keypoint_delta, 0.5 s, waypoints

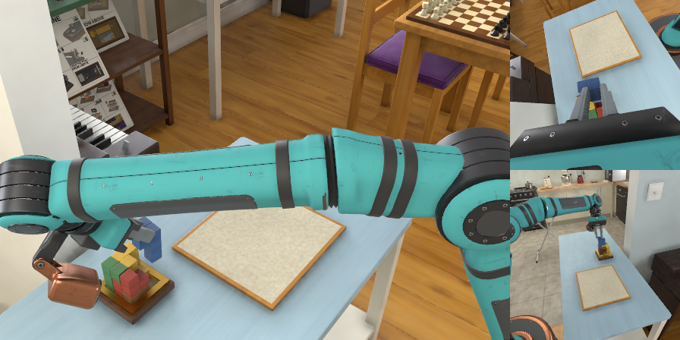R -167 640 636, 45 75 48, 72 1 -69, 20. Camera 808, 2 63 78, 100 -2 0

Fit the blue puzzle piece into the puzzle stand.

R491505486497490511488489531
